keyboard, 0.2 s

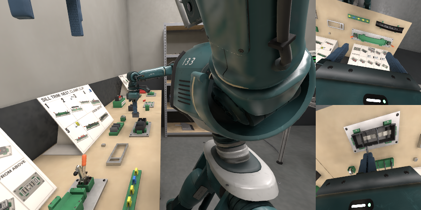R -145 275 862, -1 100 0, -3 0 -100, 2. L -160 -70 261, 0 100 0, -2 0 -100, 110. Base. Camera 386, -1 27 96, 100 2 0

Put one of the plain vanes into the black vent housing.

R> d23 f5 s1 z2
